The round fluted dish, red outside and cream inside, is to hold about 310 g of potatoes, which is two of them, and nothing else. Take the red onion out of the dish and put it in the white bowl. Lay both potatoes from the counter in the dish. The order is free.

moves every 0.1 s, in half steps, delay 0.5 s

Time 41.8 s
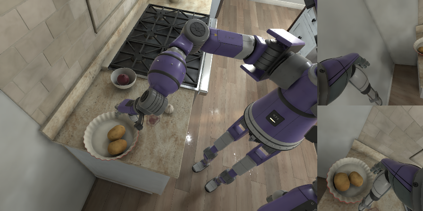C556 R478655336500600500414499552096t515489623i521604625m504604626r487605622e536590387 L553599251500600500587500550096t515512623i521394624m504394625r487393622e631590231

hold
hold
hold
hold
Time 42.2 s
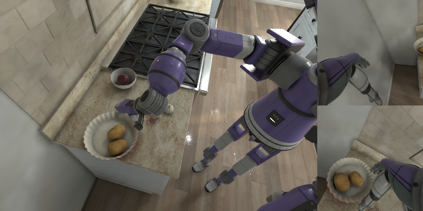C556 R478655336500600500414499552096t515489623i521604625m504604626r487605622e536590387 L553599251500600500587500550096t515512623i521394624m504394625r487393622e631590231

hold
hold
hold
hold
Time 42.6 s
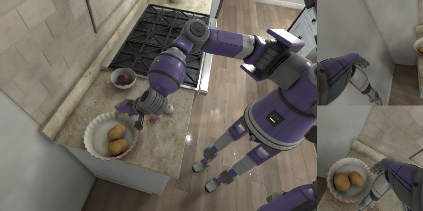C556 R478655336500600500414499552096t515489623i521604625m504604626r487605622e536590387 L553599251500600500587500550096t515512623i521394624m504394625r487393622e631590231

hold
hold
hold
hold
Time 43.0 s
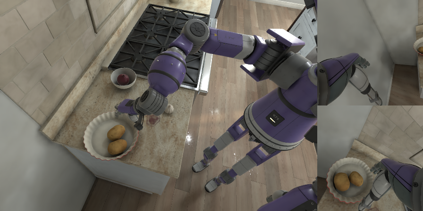C556 R478655336500600500414499552096t515489623i521604625m504604626r487605622e536590387 L553599251500600500587500550096t515512623i521394624m504394625r487393622e631590231

done
